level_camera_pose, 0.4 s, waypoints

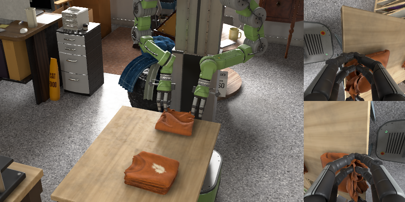R 68 984 1610, -6 92 -38, 32 38 87, 0, tips 18 -4 147, 18 5 148, -18 6 144, -18 -9 145. L 237 984 1560, -20 92 -35, -28 -39 -88, 0, tips 19 3 147, 18 -6 148, -18 -3 145, -18 12 147. Base. Camera 1024, 0 50 86, 100 -1 0
R517746652494592462532538587000t500500500i500500500m500500500r500500500 L559746640480592465472461412000t500500500i500500500m500500500r500500500 B500500500

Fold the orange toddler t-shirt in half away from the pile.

R518748656494592461532538586005t500492500i500507499m500506503r500496502 L560748643480592465472461412001t500506499i500496499m500492502r500497499
